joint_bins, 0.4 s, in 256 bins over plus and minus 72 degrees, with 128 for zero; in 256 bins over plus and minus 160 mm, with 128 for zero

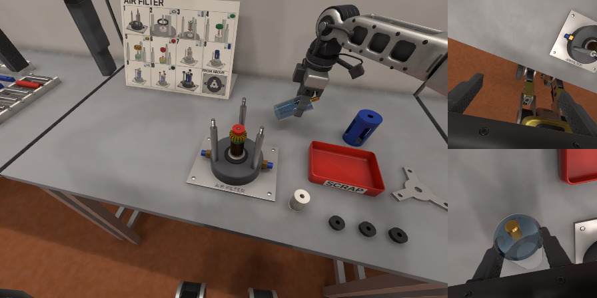R joints 88 25 -89 58 -88 86 -48, 581 -170 83, 1 7 -100, -99 14 0, 50. L joints -16 134 43 114 -44 89 -134, 331 229 314, 0 0 -100, 0 -100 0, 110. Torso joints 405. Base. Head 5 50. Camera 117 6 423, 64 6 -77, 9 -100 0

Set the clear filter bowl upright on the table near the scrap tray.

135 119 118 123 119 143 132 70 128 128 128 128 128 128 128 255 128 128 128 128 128 128
